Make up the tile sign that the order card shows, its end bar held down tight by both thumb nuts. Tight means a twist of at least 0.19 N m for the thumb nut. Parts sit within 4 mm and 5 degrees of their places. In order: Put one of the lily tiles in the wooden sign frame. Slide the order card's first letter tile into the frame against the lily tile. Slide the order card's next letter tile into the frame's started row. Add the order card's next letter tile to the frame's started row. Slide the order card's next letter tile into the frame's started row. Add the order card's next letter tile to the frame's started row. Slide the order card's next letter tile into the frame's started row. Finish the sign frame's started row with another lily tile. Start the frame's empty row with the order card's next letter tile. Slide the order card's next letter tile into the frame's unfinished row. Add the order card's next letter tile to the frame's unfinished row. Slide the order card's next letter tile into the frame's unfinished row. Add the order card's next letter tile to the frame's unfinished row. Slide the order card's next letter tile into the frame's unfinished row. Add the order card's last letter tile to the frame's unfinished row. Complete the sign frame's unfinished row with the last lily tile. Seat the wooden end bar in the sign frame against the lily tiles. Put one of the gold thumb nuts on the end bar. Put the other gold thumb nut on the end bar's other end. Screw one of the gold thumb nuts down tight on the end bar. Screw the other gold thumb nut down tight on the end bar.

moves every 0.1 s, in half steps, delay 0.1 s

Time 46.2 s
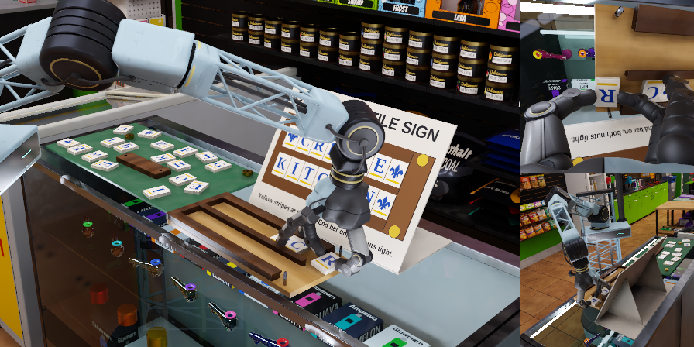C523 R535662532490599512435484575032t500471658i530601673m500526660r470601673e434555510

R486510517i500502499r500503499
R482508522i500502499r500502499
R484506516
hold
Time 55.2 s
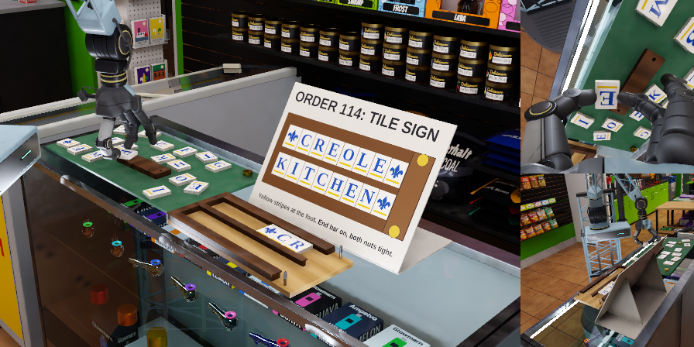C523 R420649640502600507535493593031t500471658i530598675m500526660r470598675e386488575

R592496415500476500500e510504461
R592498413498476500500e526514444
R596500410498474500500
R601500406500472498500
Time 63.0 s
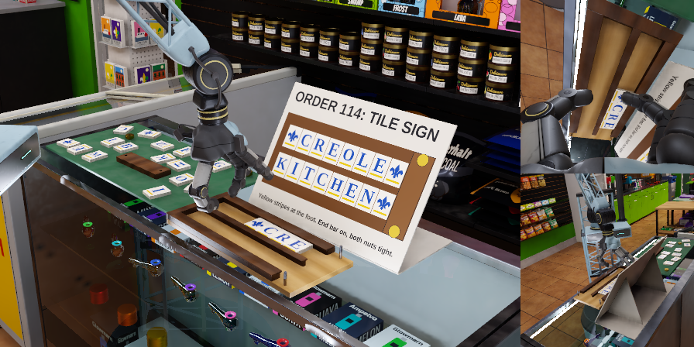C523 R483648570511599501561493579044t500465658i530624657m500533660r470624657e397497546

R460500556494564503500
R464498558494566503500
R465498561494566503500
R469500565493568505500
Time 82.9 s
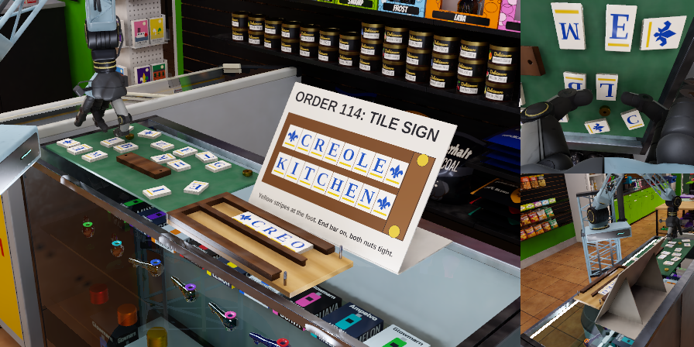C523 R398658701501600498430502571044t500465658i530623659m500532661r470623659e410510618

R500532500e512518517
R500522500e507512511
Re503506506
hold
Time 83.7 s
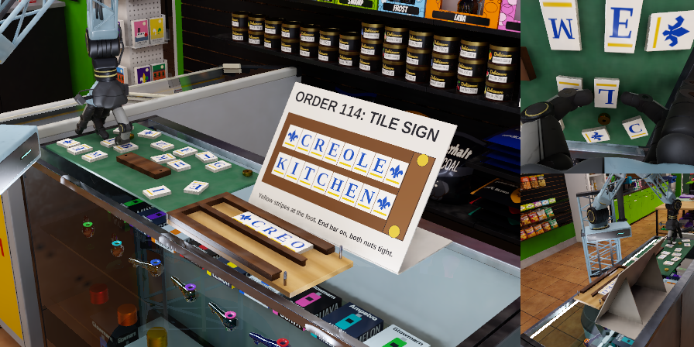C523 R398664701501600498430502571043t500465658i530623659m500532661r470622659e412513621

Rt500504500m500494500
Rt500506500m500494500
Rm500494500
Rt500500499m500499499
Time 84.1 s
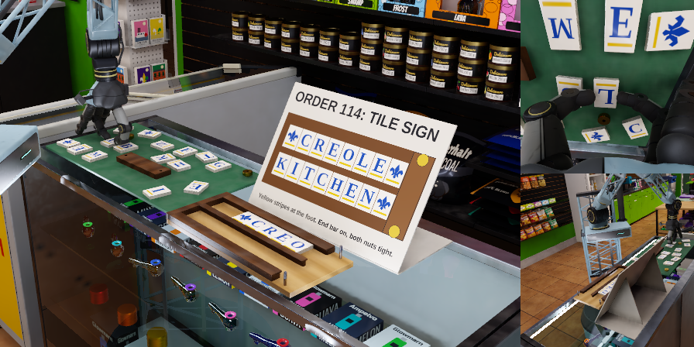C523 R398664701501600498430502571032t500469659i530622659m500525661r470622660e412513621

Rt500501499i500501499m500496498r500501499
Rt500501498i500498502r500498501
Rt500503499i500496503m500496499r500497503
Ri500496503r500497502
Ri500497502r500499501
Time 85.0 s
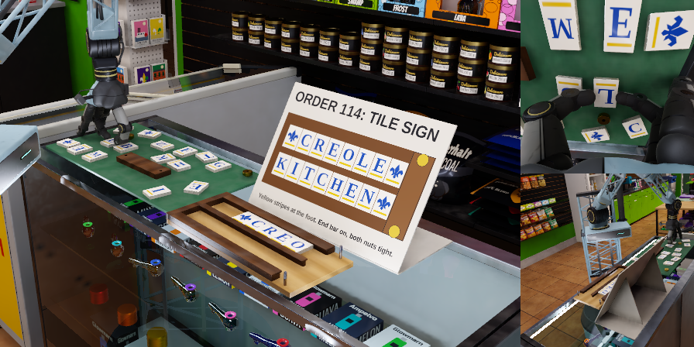C523 R398664701501600499430502571032t500469658i530614666m500524660r470615665e412513621

R505464494t500505498i500498501r500493505
R509454487i500501500r500494504
R521452472
R537456454
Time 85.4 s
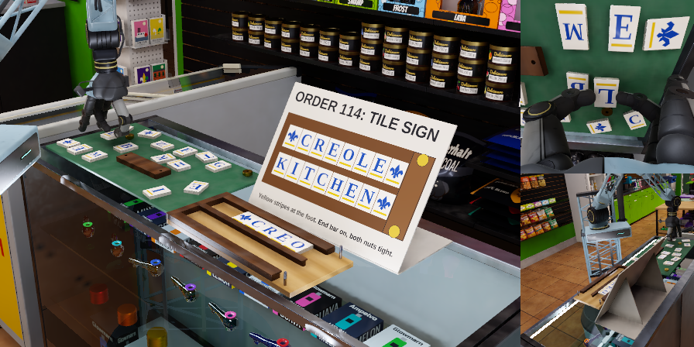C523 R400657699502600498430502571031t500469658i530608670m500524661r470608670e410510617

R553462433i500499500m500493497r500497502
R570472415i500497502
R579480402502502502500i500495503e489468412
R586488393i500495503r500499500e463460430
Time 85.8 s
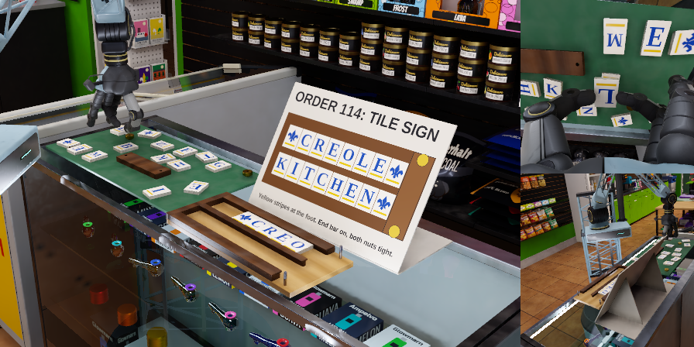C523 R411650685502600499430502571031t500469658i530608670m500524661r470605672e409503602

R588492389502502502500e447458446
R588496389500502502500e464470446
R590498389500502502500i500498501r500497501
R593500387500502502500i500498501r500496502
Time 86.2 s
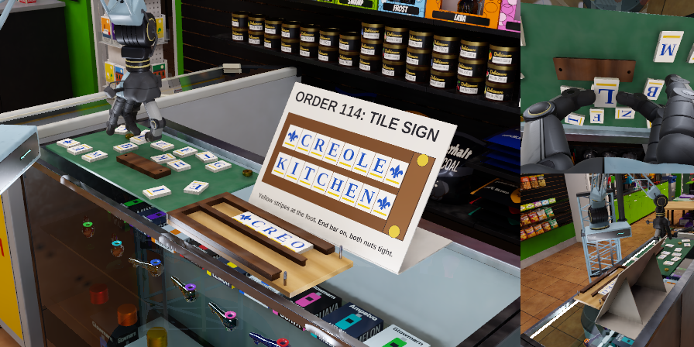C523 R429648663500600500430500572031t500469658i530604672m500524661r470604672e401496589

R591500387i500498501r500495502
R588500389500502500500i500498501r500496502
R590500389500502500500
R590500389502502502500
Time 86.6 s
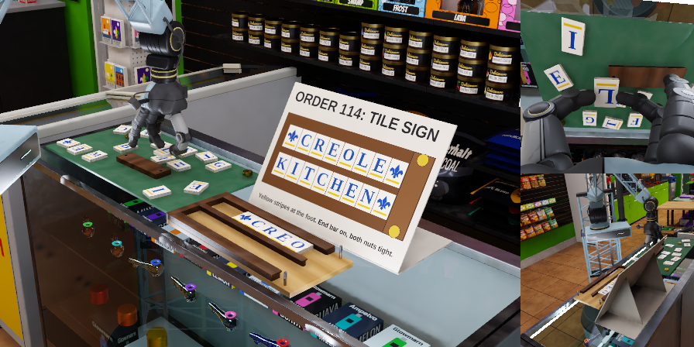C523 R447648640499600501431498573031t500469658i530601674m500524661r470598675e403496574

R590500389
R591500387500502500500i500498501
R590500389500502500500
R590500389
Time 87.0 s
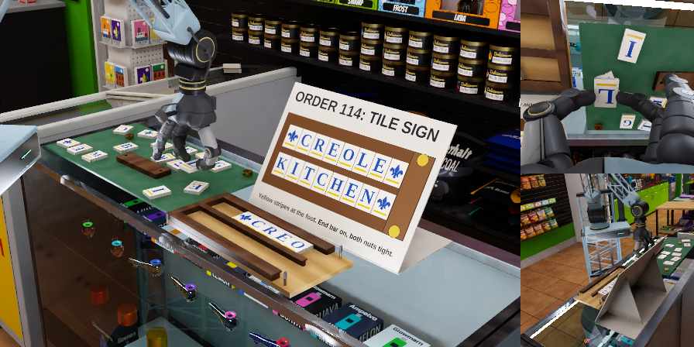C523 R465648617498600502432497573031t500469658i530600674m500524661r470598675e406499559

R591500387500502500500
R592500389500502500500
R590500389502502500500
R592500389502502500500i500499500
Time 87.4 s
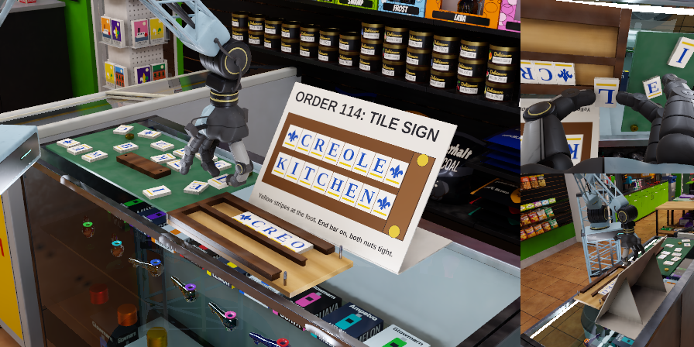C523 R484648595497600504433495574031t500469658i530599675m500524661r470598675e410505545

R590500389
R590500389500502500500i500499500
R590500389i500499500e530554443
R593500387500502500500e532558445
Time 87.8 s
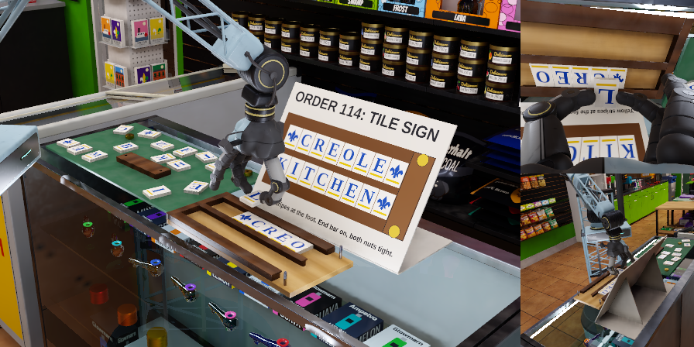C523 R502648572496600505434493574031t500469658i530598675m500524661r470598675e415514533

R590500391500502500500
R590500393500502500500
R583504400500502500500
R576512408
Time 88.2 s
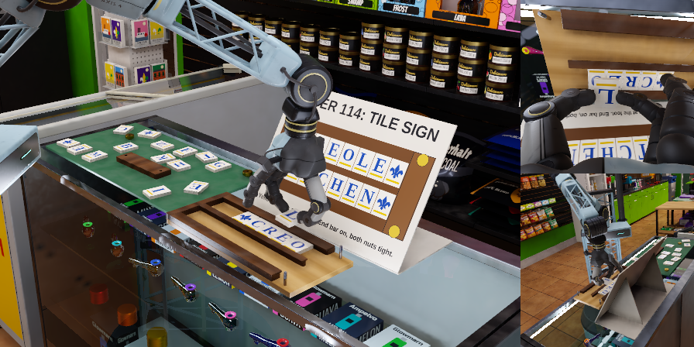C523 R520648550495600506434492575031t500469658i530597675m500524661r470598675e422526523

R562522424500500500500
R550528443500500500500
R534530461
R520526478
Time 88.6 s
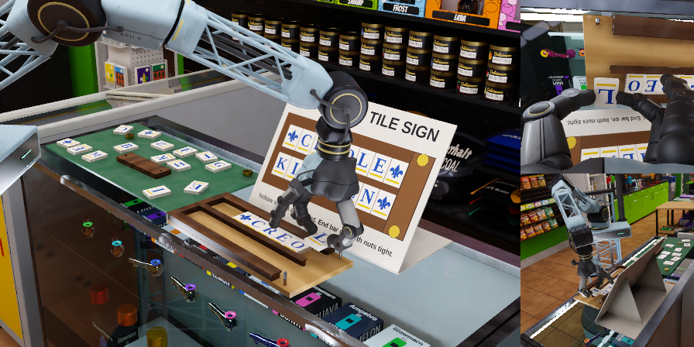C523 R532653535493600507435490575031t500469658i530597675m500524661r470598675e429539518

R511516489
hold
hold
hold
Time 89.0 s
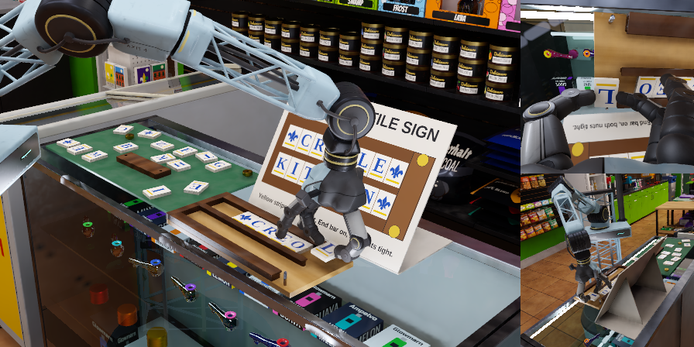C523 R534656532494600506435491575031t500469658i530597675m500524661r470598675e431543518

hold
hold
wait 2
R500522500506500505500t500504498i500501500
R500540498511500509500i500502499m500494497r500502499
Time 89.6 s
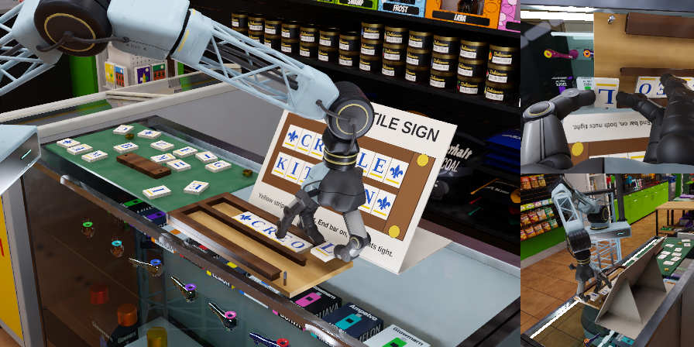C523 R534656532494600506435491575031t500469658i530597675m500524661r470598675e431543518

R500548498t500503499i500504498r500504498
R500532500506500503500i500504498r500505497
R495516508i500504498r500504498
R493512509i500503498m500495498r500503499
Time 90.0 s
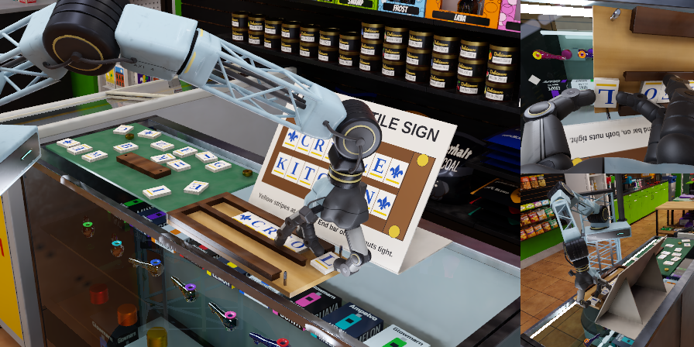C523 R534662532490599512435484575031t500469658i530601673m500524661r470602673e434550515

R486510517498500500500i500503499r500502499
R482508522i500502499r500501499
R484506518
hold
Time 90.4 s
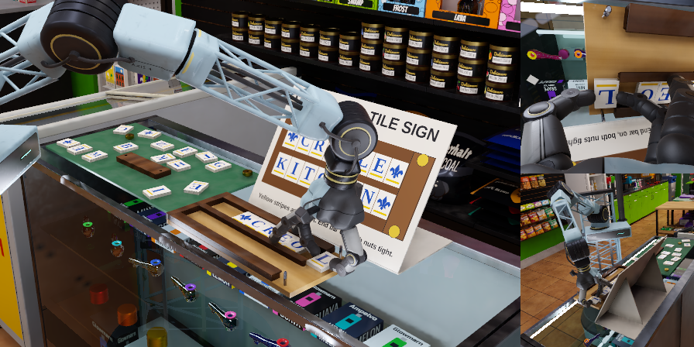C523 R532663535489599513435484575032t500469658i530607670m500524661r470606670e433549515

hold
Ri500501500r500501500
hold
R498504504t500501500m500497499
R495502506500500500500t500500501i500500499m500499500
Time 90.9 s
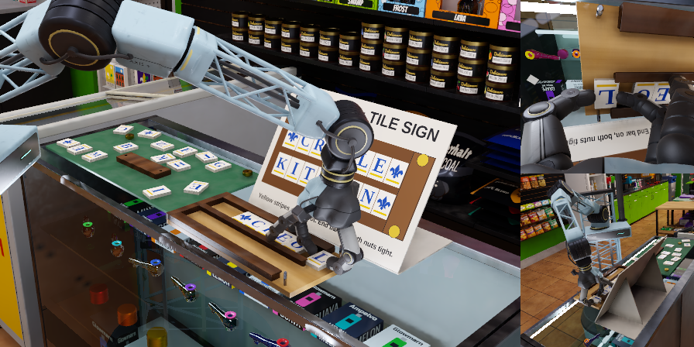C523 R531663535490599512435484575032t500469658i530609669m500524661r470608669e433548515

R491500511502500502500t500499500i500501499m500501500r500498500
R488498515i500500499
R482496522t500498500i500499501m500502500
R472496531t500498500m500502500
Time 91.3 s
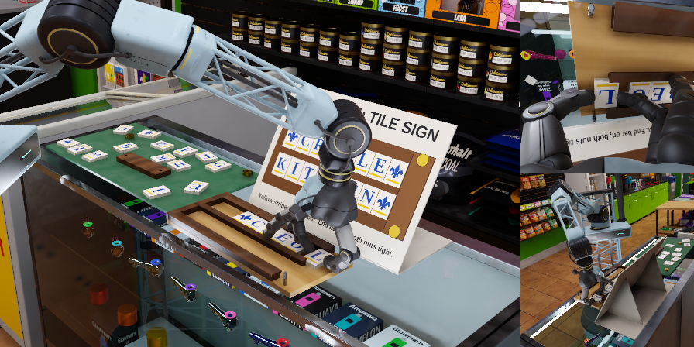C523 R530663537489599513436483574033t500468658i530608669m500525661r470606670e433547515

R463498540t500494500i500500501m500506500r500502499
R459500548i500508494m500507499r500508496
R461500546t500496501i500512491r500510494
R468500537i500512491r500511492
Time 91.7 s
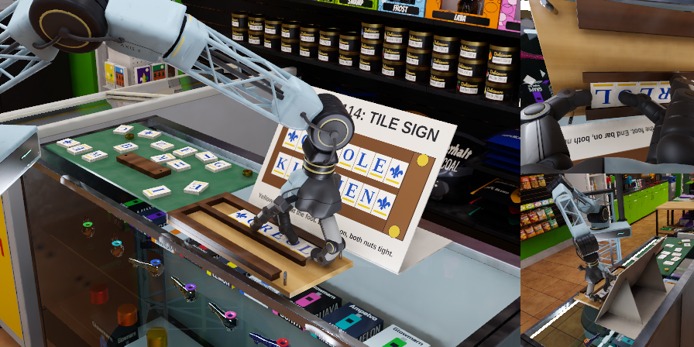C523 R522663546489599513435483575045t500463657i530612667m500531661r470612667e430541517

R482500522i500509493r500510492
Ri500506495r500508494
Rt500502500r500505496
R498502502
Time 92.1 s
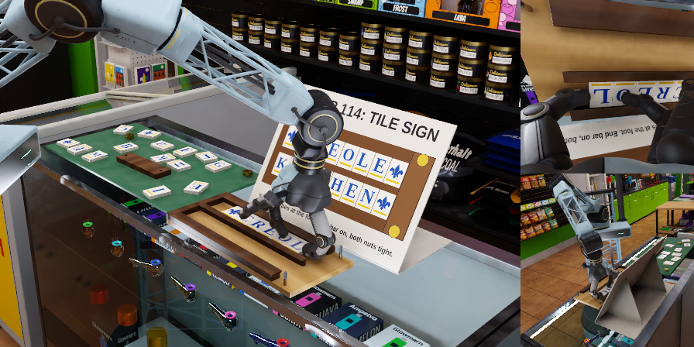C523 R519663549489599513435483575049t500461658i530623658m500533660r470624658e428538518

hold
Rt500503500r500504497
hold
Rt500503500r500503497
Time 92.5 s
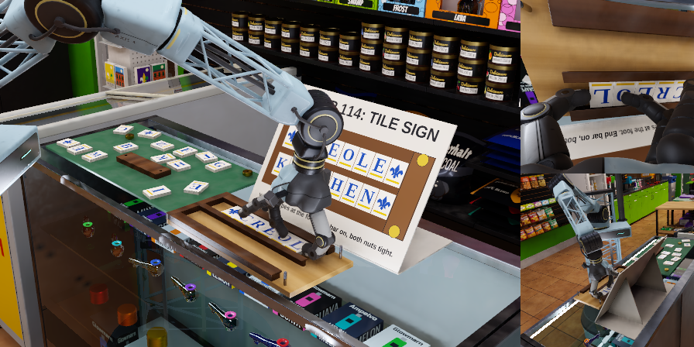C523 R519663549489599513435483574048t500462658i530624657m500533660r470623659e428538518

Rt500503500
hold
R500492500
R500476502
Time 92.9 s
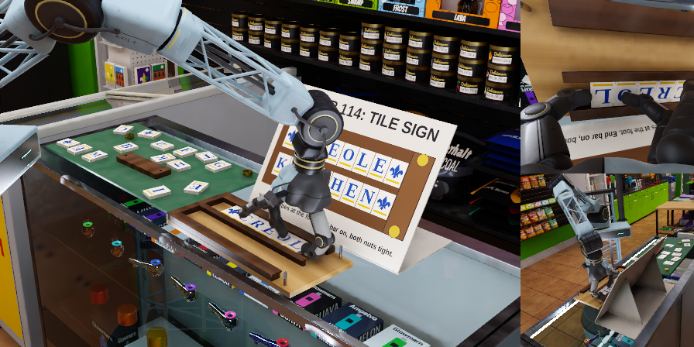C523 R519663549489599513435483574046t500463658i530624657m500533660r470625657e428538518

R495462506500504500500
R487454509500510500500e478472500
R474452517500522500500
R461456528500534500500
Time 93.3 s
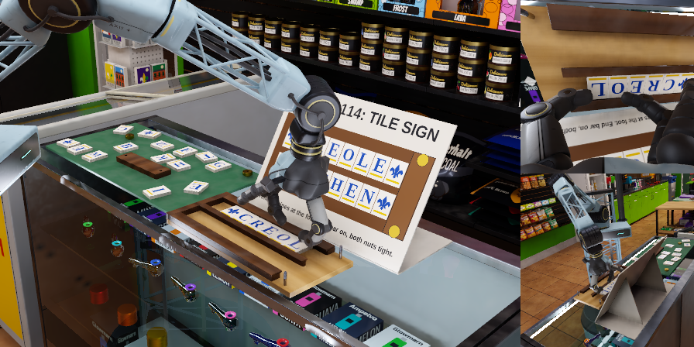C523 R518655551490599513439483577045t500465658i530624657m500533660r470625657e425534519

R445464542498550500500
R430476553498564500500
R419486558498574500500
R411494561498580500500
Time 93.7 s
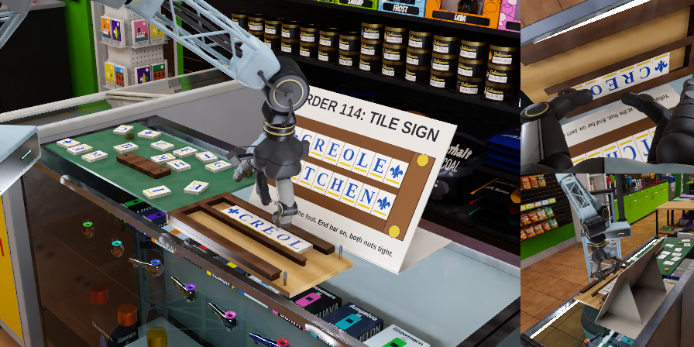C523 R506649560496599515472484595045t500465658i530624657m500533660r470625657e416520524

R409498563498584500500
R409498565498586500500
R413498565498584502500
R418498568498580502500
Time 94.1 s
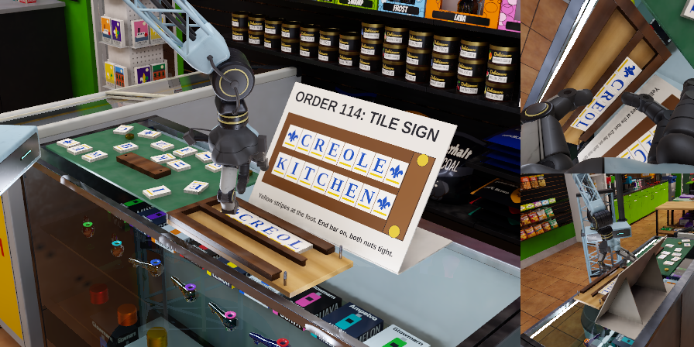C523 R488648573505599513530486594045t500465658i530624657m500533660r470625657e404503539

R428500567498574502500
R439498564498568502500
R447498561500562502500
R457500560500558502500
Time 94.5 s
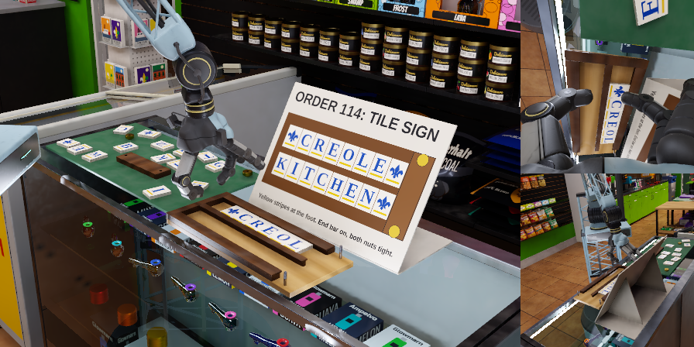C523 R475648586510599508573487567045t500465658i530624657m500533660r470625657e395493558

R463500560500556502500
R469500563498554504500
R473500563498552504500
R479502564500550502500
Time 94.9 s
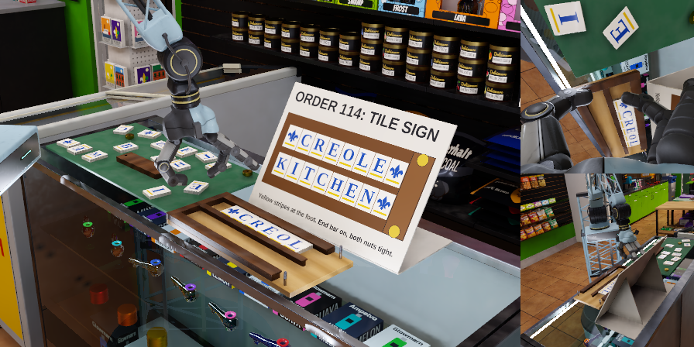C523 R467648598510599504593489534045t500465658i530624657m500533660r470625657e391490572

R485504565500550502500
R489508565500552502500
R494516570500554502500
R499522568500552502500
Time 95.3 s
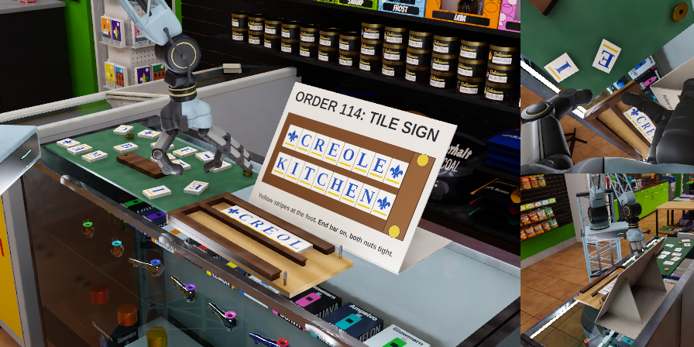C523 R464650614510600500599490493045t500465658i530624657m500533660r470625657e391490587

R500530560500546502500
R503532547500538500500
R503528530500526500500
R502520518500514500500
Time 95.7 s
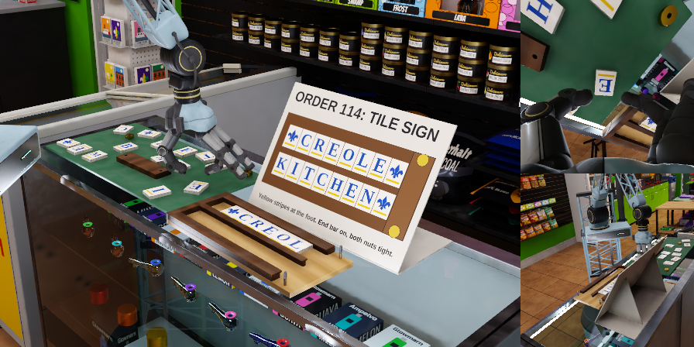C523 R465656623508600497594491468045t500465658i530624657m500533660r470625657e395494595

R501512508500506500500
hold
R500500500
hold
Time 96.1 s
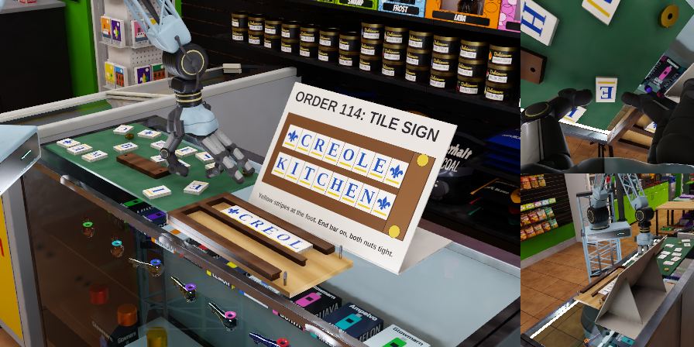C523 R465658625508600497593492464045t500465658i530624657m500533660r470625657e397495599

hold
hold
R498506496
R495514491
R495522489
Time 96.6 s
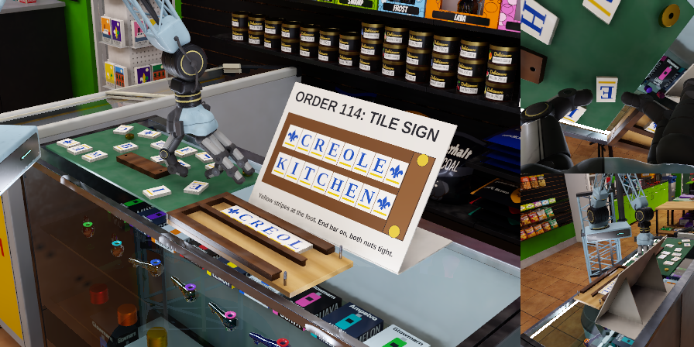C523 R465659624508600497593492464045t500465658i530624657m500533660r470625657e397495599

R497526494
R498524496
R500518500
R500510500
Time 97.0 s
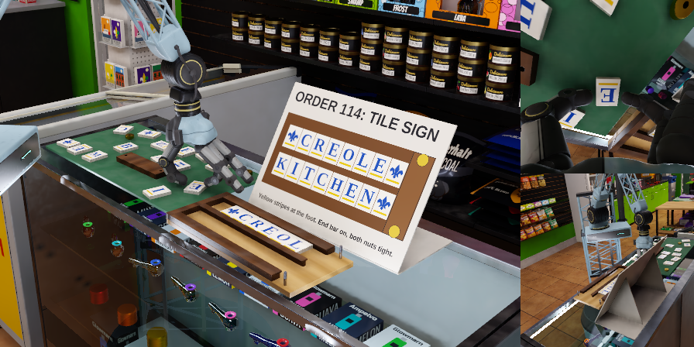C523 R464663623508600497593492464045t500465658i530624657m500533660r470625657e400497600

R498504500
hold
Rm500498500
Rt500503500m500495500
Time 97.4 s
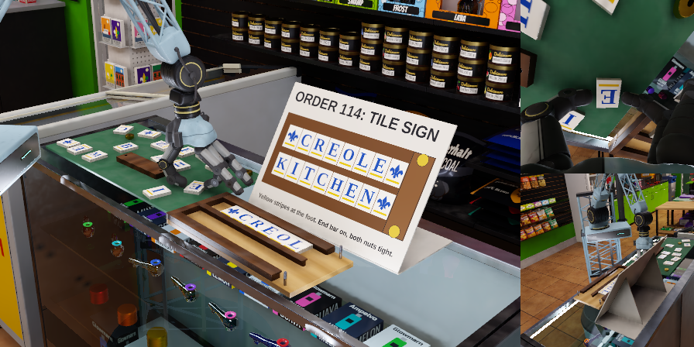C523 R464664623508600497593492464045t500465658i530624657m500533660r470625657e401498600

Rm500495500
Rt500503500m500495500
Rt500505500m500495500
Rt500505500m500495500
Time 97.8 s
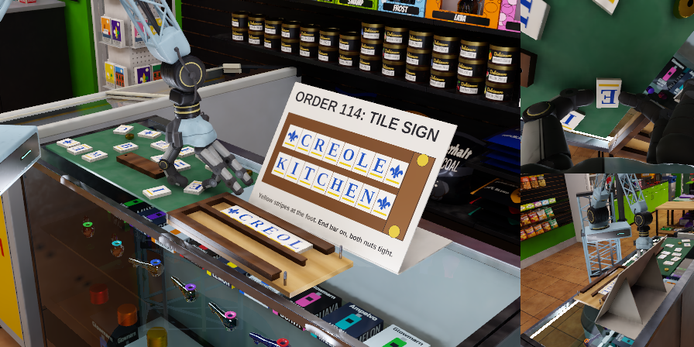C523 R464664623508600497593492464037t500468658i530624657m500527660r470625657e401498600

Rt500505500m500495500
Rt500499499m500499499
Rt500501499i500497503m500496498r500496503
Rt500501498i500493506r500493506
Rt500502499m500495498r500492506
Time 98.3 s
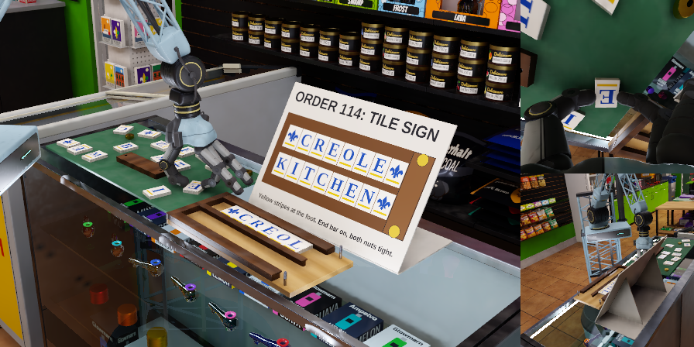C523 R464664623508600497593492464032t500470658i530623658m500525660r470622659e401498600

Ri500495504r500493506
Ri500495504r500492506
Ri500495504r500492506
hold
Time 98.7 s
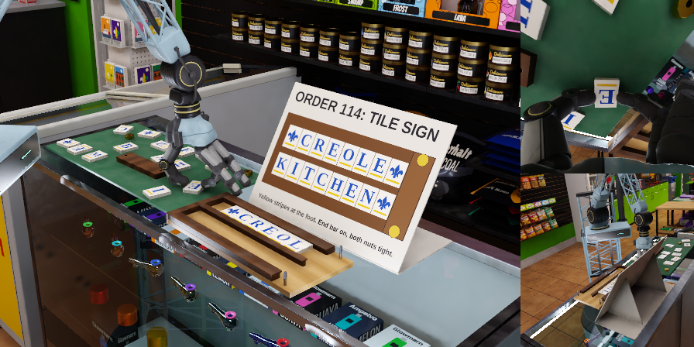C523 R464664623508600497593491464032t500470658i530617664m500525660r470619661e400498600

hold
R498488500t500503499m500494498r500492506
R498472498i500498501
R497458488502496500500t500504499i500497502r500492505
